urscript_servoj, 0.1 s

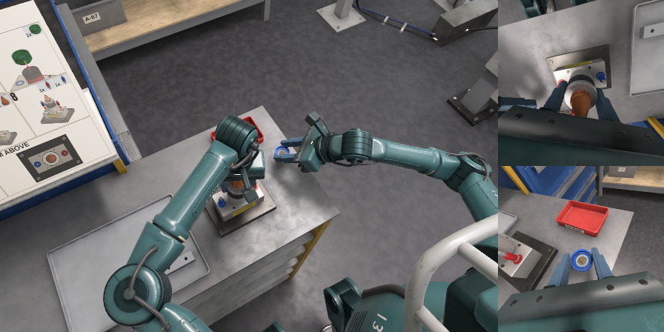R joints 52 39 -54 112 -135 62 26, 546 -79 60, 62 45 -64, 58 -82 -1, 39. L joints 95 24 -85 87 -86 97 -143, 494 84 114, 0 0 -100, 43 90 0, 51. Torso joints 339. Base. Camera 190 246 845, 40 -25 -88, -50 -87 2
servoj([0.9042, 0.6775, -0.9445, 1.9498, -2.3553, 1.0900, 0.4579]) # right
rq_move(165) # right
servoj([1.6638, 0.4273, -1.4871, 1.5134, -1.4937, 1.6948, -2.4905]) # left
rq_move(136) # left
set_torso([0.339])
set_base([0.000, 0.000, 0.0000])

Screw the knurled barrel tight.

rq_move(172) # right
servoj([1.6567, 0.4250, -1.4768, 1.5169, -1.5071, 1.7043, -2.8744]) # left
rq_move(159) # left
set_base([0.000, 0.000, -0.0001])
